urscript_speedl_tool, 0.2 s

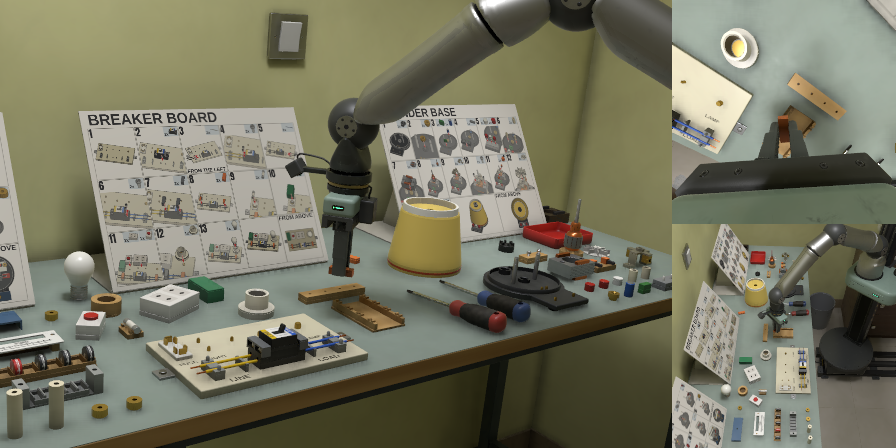R 44 422 1277, 0 100 0, 24 0 97, 13. Camera 500, 2 27 96, 100 -9 0

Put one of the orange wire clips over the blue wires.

speedl(in_tool([-0.029, -0.120, -0.011, 0.00, 0.01, 0.61]), a=5)
rq_move(247)
